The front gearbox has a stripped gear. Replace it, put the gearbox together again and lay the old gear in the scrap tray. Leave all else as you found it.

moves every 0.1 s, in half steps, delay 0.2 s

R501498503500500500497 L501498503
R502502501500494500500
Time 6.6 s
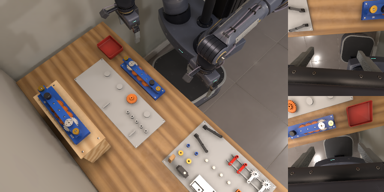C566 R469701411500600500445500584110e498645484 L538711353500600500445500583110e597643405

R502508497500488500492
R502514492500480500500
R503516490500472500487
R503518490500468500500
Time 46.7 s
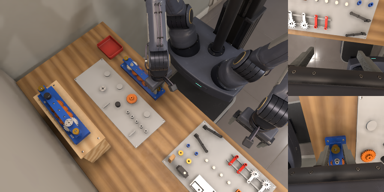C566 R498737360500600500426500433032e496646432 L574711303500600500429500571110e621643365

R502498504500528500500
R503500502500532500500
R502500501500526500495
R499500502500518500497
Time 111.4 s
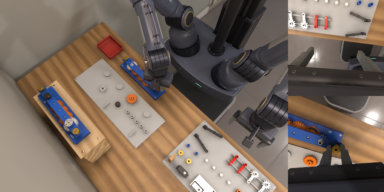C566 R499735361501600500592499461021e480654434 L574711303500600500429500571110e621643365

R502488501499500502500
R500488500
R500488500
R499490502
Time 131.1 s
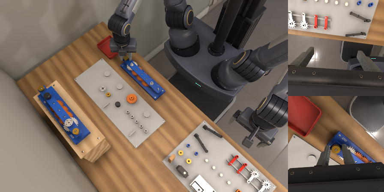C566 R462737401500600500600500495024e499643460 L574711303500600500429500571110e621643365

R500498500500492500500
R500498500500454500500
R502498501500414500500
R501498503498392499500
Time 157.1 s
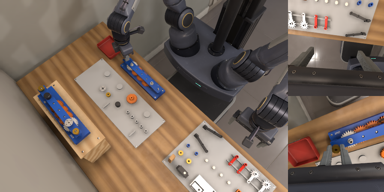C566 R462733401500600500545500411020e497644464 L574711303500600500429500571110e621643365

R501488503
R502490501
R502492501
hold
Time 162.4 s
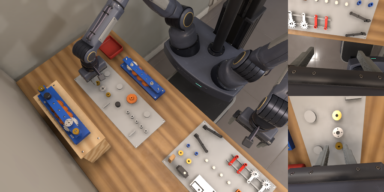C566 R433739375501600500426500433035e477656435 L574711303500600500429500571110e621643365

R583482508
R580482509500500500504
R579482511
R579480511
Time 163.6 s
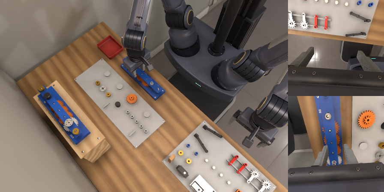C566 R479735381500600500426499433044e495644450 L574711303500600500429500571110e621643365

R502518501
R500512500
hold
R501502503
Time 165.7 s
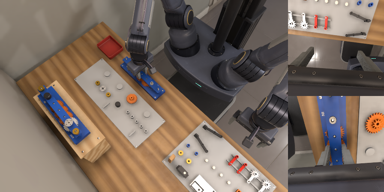C566 R480740381501600500426500433027e494644449 L574711303500600500429500571110e621643365

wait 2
R501498503
R501496503
R501492503
R502490501
R502490501
R501490503
R501488503
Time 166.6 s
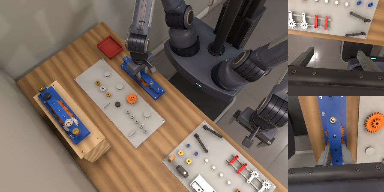C566 R480738381501600500426500433027e495644449 L574711303500600500429500571110e621643365

R500488500
R500488500
R501490503
R502490504
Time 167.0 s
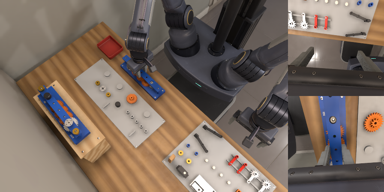C566 R480736381501600499426500433027e495644450 L574711303500600500429500571110e621643365

R502490501
R502490501
R502490501
R501490503
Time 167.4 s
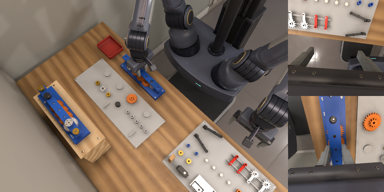C566 R480734381501600500426500433027e496644451 L574711303500600500429500571110e621643365

R501492503
hold
hold
hold
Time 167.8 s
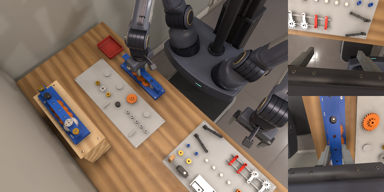C566 R480733381501600500426500433027e496644452 L574711303500600500429500571110e621643365

R491494483
R481490466
R471492446
R466496434
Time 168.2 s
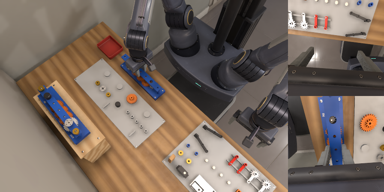C566 R478732377501600500426500433027e495644448 L574711303500600500429500571110e621643365

R463500428
R462502430499500502500
R462502430
R463504428
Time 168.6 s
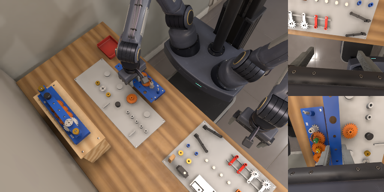C566 R471732363501600500426501433027e489648435 L574711303500600500429500571110e621643365

R463504428
R461504427
R463502428
R465504429
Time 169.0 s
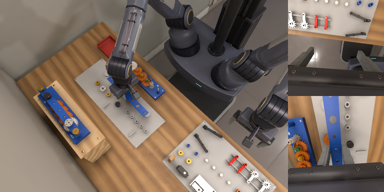C566 R463733347501600500426501433027e485656420 L574711303500600500429500571110e621643365

R466506432
R469514438
R479536460
R489558480
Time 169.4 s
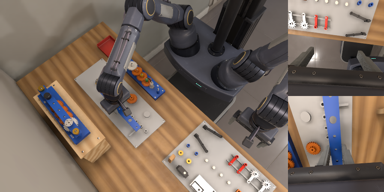C566 R456735333501600500426501433027e482666406 L574711303500600500429500571110e621643365

R496556495
R497540501
R501524503
R501514503
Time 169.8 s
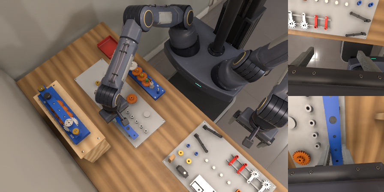C566 R454745330500600500426500433027e480671403 L574711303500600500429500571110e621643365

R502506501
R499504502
hold
hold
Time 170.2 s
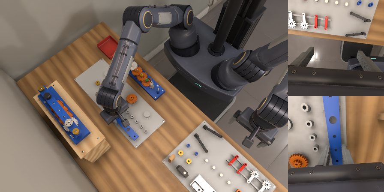C566 R454748330500600500426500433027e480671402 L574711303500600500429500571110e621643365

hold
R503500502
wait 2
R501502503
hold
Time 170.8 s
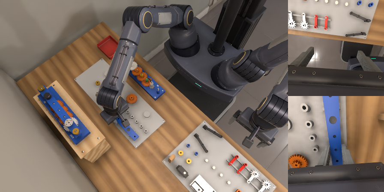C566 R454748330501600499426500433027e480671402 L574711303500600500429500571110e621643365

hold
hold
R501498503
hold
hold
hold
R499498502500500500514
R499498502500500500513
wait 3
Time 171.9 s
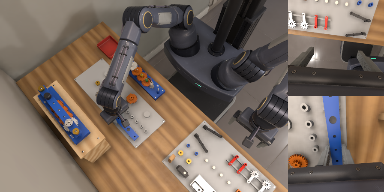C566 R454748330501600500426500433034e480672402 L574711303500600500429500571110e621643365

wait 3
R502480504
R503462506500500500504
R506452522
R509456544500500500508
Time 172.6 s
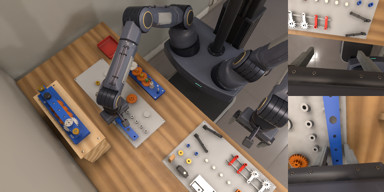C566 R454744330500600500426500433040e481670403 L574711303500600500429500571110e621643365

R514466568
R515478582500500500511
R516482588
R517482586500500500504
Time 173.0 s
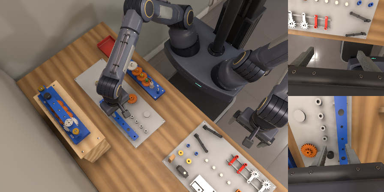C566 R457738340500600499426500433051e482660415 L574711303500600500429500571110e621643365

R520482585
R519482587501500498503
R517482586
R516482588500500500504
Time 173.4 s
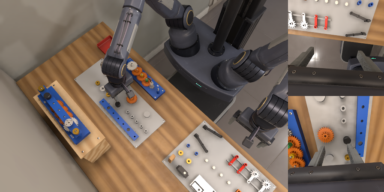C566 R461734360500600499426500433058e485652431 L574711303500600500429500571110e621643365

R518482589
R518484589
R520490585
R521500579
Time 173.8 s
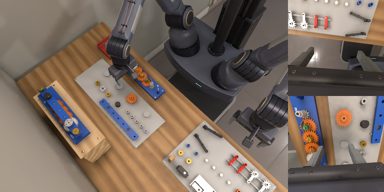C566 R464731376500600499426499433062e491646448 L574711303500600500429500571110e621643365

R521520568
R517538554503500499504
R510542531
R505536512
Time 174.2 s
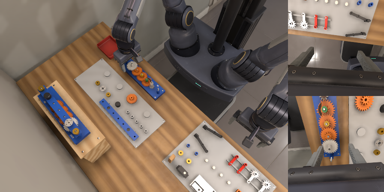C566 R468733391500600499426499433062e496644458 L574711303500600500429500571110e621643365

R503526502500500500500
R502516501
R502508501500500500497
R502504501
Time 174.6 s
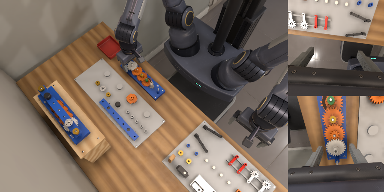C566 R469741393500600500426500433066e495644457 L574711303500600500429500571110e621643365

hold
R501500503500500500507
hold
hold
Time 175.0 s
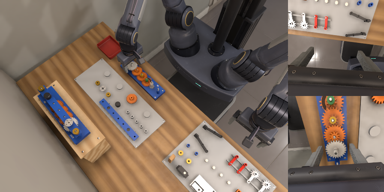C566 R469741393500600500426500433063e495644456 L574711303500600500429500571110e621643365

hold
hold
hold
R502498501500500500484
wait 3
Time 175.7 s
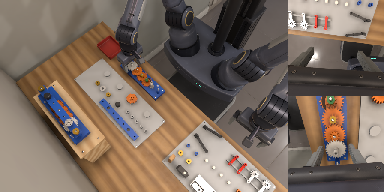C566 R469741393501600500426501433051e495644456 L574711303500600500429500571110e621643365

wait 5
R501496503
R501492503
R499488502
R502488501
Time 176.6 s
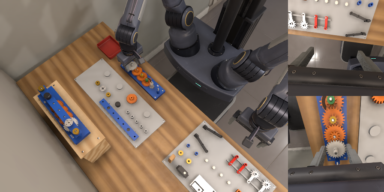C566 R469741394501600500426501433050e495644457 L574711303500600500429500571110e621643365

R502488501
R501486503
R501486503
R502488501
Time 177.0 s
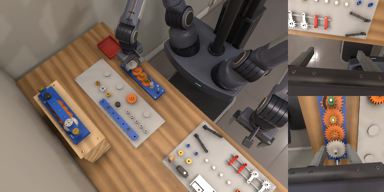C566 R469738394501600500426501433050e496644458 L574711303500600500429500571110e621643365

R500488500
R500488500
R501486503
R501486503
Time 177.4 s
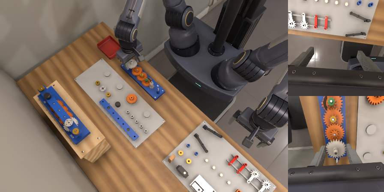C566 R468736393501600500426501433050e496644458 L574711303500600500429500571110e621643365

R501488503
R502488501
R502488501
R502490501
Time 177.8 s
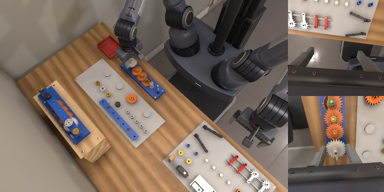C566 R468733394501600500426501433050e497644459 L574711303500600500429500571110e621643365

R501492503
hold
hold
R502498501
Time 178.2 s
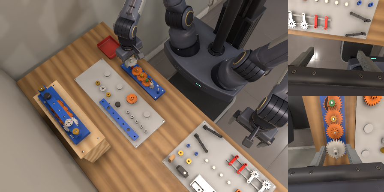C566 R468732394500600500426500433050e497644460 L574711303500600500429500571110e621643365

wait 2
R483500497
R463502492
R444506489
R431508488
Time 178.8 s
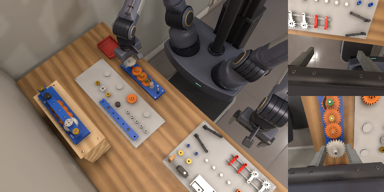C566 R464732392501600500426501433050e496644458 L574711303500600500429500571110e621643365

R425512487
R424514488
R428514489
R430516490
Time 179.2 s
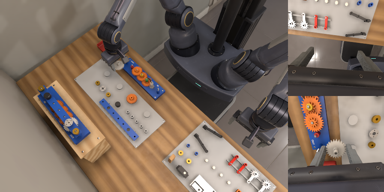C566 R450735390501600501426501433050e489647450 L574711303500600500429500571110e621643365

R447532492
R468548495
R487548499
R497534501
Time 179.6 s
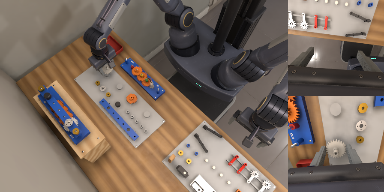C566 R438742388501600500426501433050e482651444 L574711303500600500429500571110e621643365

R502522501
R502514501
R501508503
R501504503
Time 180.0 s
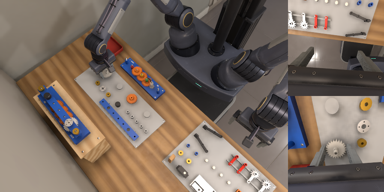C566 R438748387501600500426501433050e480652443 L574711303500600500429500571110e621643365

hold
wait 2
R502502501498500499515
R502502501497500501512
hold
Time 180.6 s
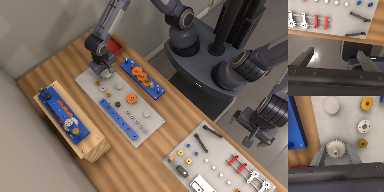C566 R438748388501600500426500433050e480653443 L574711303500600500429500571110e621643365

R500500500500500500500
hold
hold
hold
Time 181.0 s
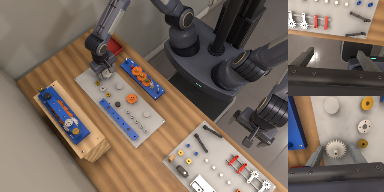C566 R438748387501600499426500433062e479653443 L574711303500600500429500571110e621643365

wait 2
R501476503
R505454503
R521442503
R540448502
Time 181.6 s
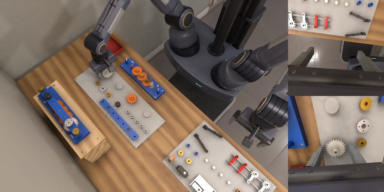C566 R438742388501600499426500433062e481651444 L574711303500600500429500571110e621643365

R561458503
R578470501
R588476500
R588478500
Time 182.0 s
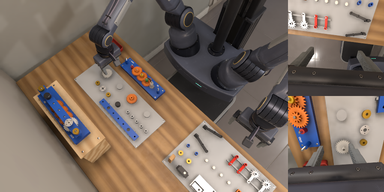C566 R450735388500600499426500433062e488647450 L574711303500600500429500571110e621643365

R587484502
R583494500
R569518500
R553542500
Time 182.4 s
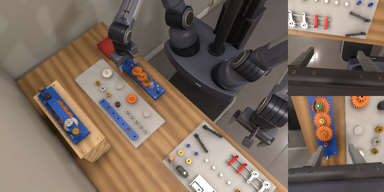C566 R468732387500600499426500433062e495644455 L574711303500600500429500571110e621643365

R532548500
R512540500
R500526500
R499516502
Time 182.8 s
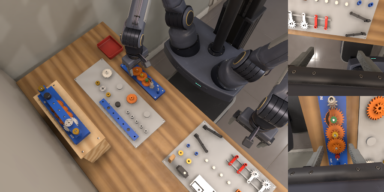C566 R475740387500600500426500433062e494644453 L574711303500600500429500571110e621643365

R501508503
R501504503
hold
hold
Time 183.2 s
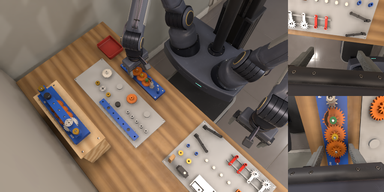C566 R475743387501600499426500433062e493645452 L574711303500600500429500571110e621643365

hold
R500498500500500500493
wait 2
R501500503
R501500503500500500492
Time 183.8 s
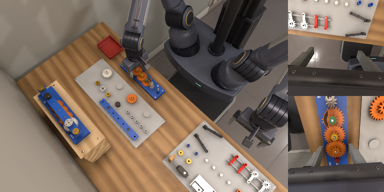C566 R474743387501600500426500433055e493645452 L574711303500600500429500571110e621643365

hold
hold
hold
hold
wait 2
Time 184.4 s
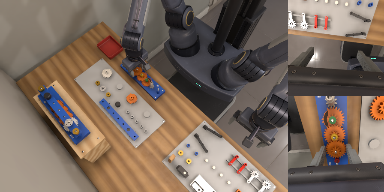C566 R474743387501600500426500433050e493645452 L574711303500600500429500571110e621643365

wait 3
R500498500
R500494500
R499492502
R501488503499500502500
R501488503
R499488502
R499488502
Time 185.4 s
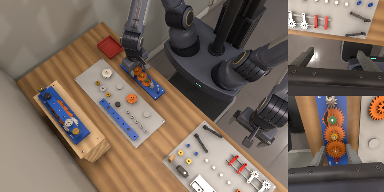C566 R474742387501600500426500433050e494645453 L574711303500600500429500571110e621643365

R502488501
R502488501
R499488502
R499488502
